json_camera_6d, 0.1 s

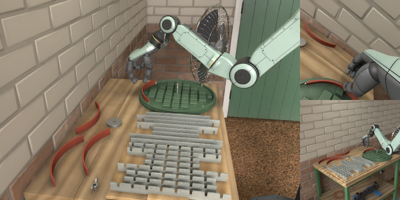R -43 -90 1177, 1 90 44, -99 -6 15, 23, tips 19 35 148, 31 77 150, 8 77 150, -14 48 79. Base. Camera 514, -1 -90 -44
{"arm": {"position": [-0.043, -0.090, 1.177], "rotation": [-0.165, 0.437, -0.884, -0.986, -0.063, 0.152], "gripper": 0.023, "thumb": [0.019, 0.035, 0.148], "index": [0.031, 0.077, 0.150], "middle": [0.008, 0.077, 0.150], "ring": [-0.014, 0.048, 0.079]}, "base": [0.000, 0.000, 0.000]}

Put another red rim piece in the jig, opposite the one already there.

{"arm": {"position": [-0.063, -0.079, 1.155], "rotation": [-0.164, 0.438, -0.884, -0.986, -0.064, 0.151], "gripper": 0.023, "thumb": [0.019, 0.035, 0.148], "index": [0.030, 0.077, 0.150], "middle": [0.008, 0.077, 0.150], "ring": [-0.014, 0.048, 0.079]}, "base": [0.000, 0.000, 0.000]}
